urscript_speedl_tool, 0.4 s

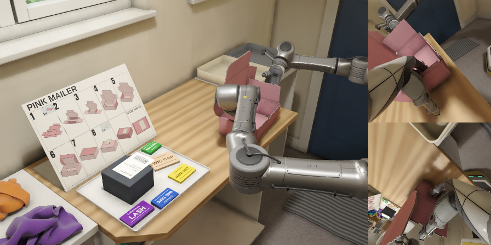R 323 679 1386, -56 -5 -83, -1 100 -6, 104, tips 9 -10 133, 25 108 136, 7 113 135, -11 113 131. L 209 771 1162, -7 100 -1, -58 -5 -81, 99, tips 9 7 134, 25 -109 135, 6 -110 135, -11 -109 132. Base. Camera 1591, 0 52 85, 100 0 0

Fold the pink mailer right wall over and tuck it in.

speedl(in_tool([-0.065, 0.004, -0.005, 0.00, -0.03, -0.29]), a=5) # right
rq_move(0) # right
set_thumb([0.000, 0.000, 0.000]) # right
set_index([0.000, 0.000, 0.000]) # right
set_middle([0.000, 0.000, 0.000]) # right
set_ring([0.000, 0.000, 0.000]) # right
speedl(in_tool([0.000, 0.000, 0.000, 0.00, 0.00, 0.00]), a=5) # left
rq_move(5) # left
set_thumb([0.000, 0.000, 0.000]) # left
set_index([0.000, 0.000, 0.000]) # left
set_middle([0.000, 0.000, 0.000]) # left
set_ring([0.000, 0.000, 0.000]) # left
set_base([0.000, 0.000, 0.000])
